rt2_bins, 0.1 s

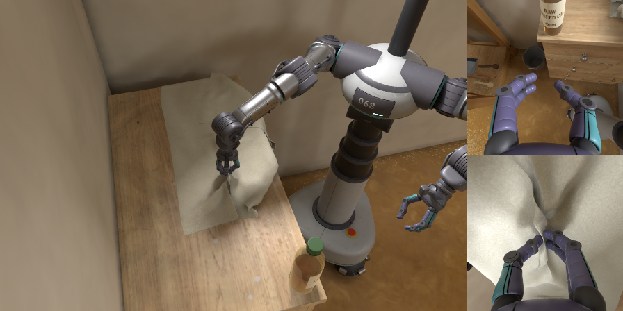R 455 -266 907, 1 -2 -100, 54 -84 2, 0, tips 0 -7 96, 8 3 97, -8 4 97. L 453 182 1038, 56 -33 -76, -65 -74 -15, 21, tips 0 16 96, 8 -15 97, -8 -16 97. Camera 1003 78 1790, -54 -32 -78, -51 86 0

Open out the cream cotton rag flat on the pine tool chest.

0 126 131 134 128 128 128 255 128 128 128 128 128 128 128 128 128 128 128 128 128 128 128 192 128 128 128 128 128 128 128 128 128
